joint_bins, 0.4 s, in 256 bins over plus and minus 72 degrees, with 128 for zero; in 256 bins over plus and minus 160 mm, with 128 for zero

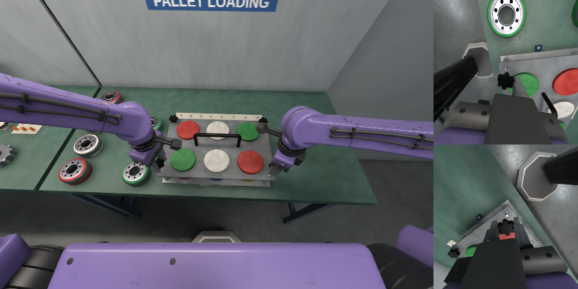R joints 121 62 58 136 -56 -92 -143, 354 -192 148, 0 0 -100, -87 49 0, 34. L joints 158 22 19 134 -32 -47 131, 367 191 150, 0 0 -100, 95 -32 0, 34. Torso joints 804. Base. Head 0 57. Camera 120 0 646, 54 0 -84, 0 -100 0

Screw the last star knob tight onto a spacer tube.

123 128 125 129 119 133 128 56 122 125 126 128 123 136 128 56 128 128 128 128 128 128
